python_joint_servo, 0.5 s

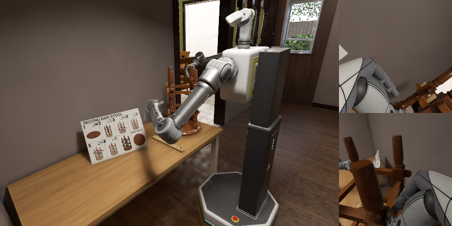R joints 65 72 -76 78 -33 61 146, 608 -260 1025, -44 44 -78, 72 70 -1, 0, tips 17 39 133, 17 61 135, 7 48 67, -11 46 60. L joints 10 51 -24 112 125 -18 16, 575 167 933, 1 -100 0, -100 -1 0, 14, tips 15 -30 134, 16 -72 136, 7 -47 80, -11 -44 71. Torso joints 723. Base. Camera -406 1129 1411, 63 -68 -39, -75 -67 -4
right.servo_j([1.126, 1.264, -1.328, 1.369, -0.569, 1.059, 2.546])
right.gripper.move(0.000)
right.move_thumb(0.017, 0.039, 0.133)
right.move_index(0.017, 0.061, 0.135)
right.move_middle(0.007, 0.048, 0.067)
right.move_ring(-0.011, 0.046, 0.060)
left.servo_j([0.181, 0.891, -0.413, 1.952, 2.180, -0.316, 0.288])
left.gripper.move(0.014)
left.move_thumb(0.015, -0.030, 0.134)
left.move_index(0.016, -0.072, 0.136)
left.move_middle(0.007, -0.047, 0.080)
left.move_ring(-0.011, -0.044, 0.071)
torso.move(0.723)
base.move(0.000, 0.000, 0.000)

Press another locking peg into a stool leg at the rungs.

right.servo_j([1.118, 1.263, -1.323, 1.367, -0.558, 1.061, 2.537])
right.move_thumb(0.024, 0.064, 0.122)
right.move_index(0.022, 0.034, 0.122)
right.move_middle(0.007, 0.049, 0.067)
right.move_ring(-0.011, 0.046, 0.061)
left.servo_j([0.183, 0.892, -0.414, 1.952, 2.180, -0.315, 0.289])
left.gripper.move(0.013)
left.move_middle(0.007, -0.047, 0.079)
